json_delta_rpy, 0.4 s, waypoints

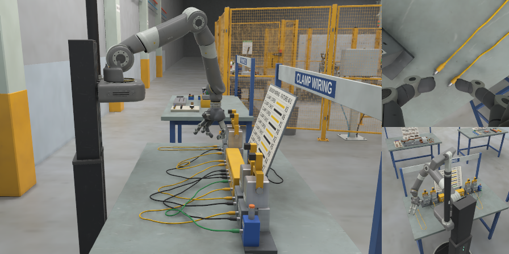R 557 180 917, 0 0 -100, -53 85 0, 33, tips 0 -29 158, 30 124 157, 0 27 160, -30 125 157. Base. Camera 60 -1640 1409, 19 96 -22, 98 -19 0

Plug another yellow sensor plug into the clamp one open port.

{"arm": {"position": {"x": -7.1, "y": -4.1, "z": -22.7}, "rotation": {"roll": 0.0, "pitch": 0.0, "yaw": -21.3}, "grip": 0.16, "thumb": {"thumb_x": 0.0, "thumb_y": 3.2, "thumb_z": -0.2}, "index": {"index_x": 0.0, "index_y": 0.0, "index_z": -0.1}, "middle": {"middle_x": 0.0, "middle_y": -4.3, "middle_z": -1.0}, "ring": {"ring_x": 0.0, "ring_y": -0.3, "ring_z": 0.3}}, "base": {"forward": 0.1, "left": 0.0, "turn_left": -0.1}}
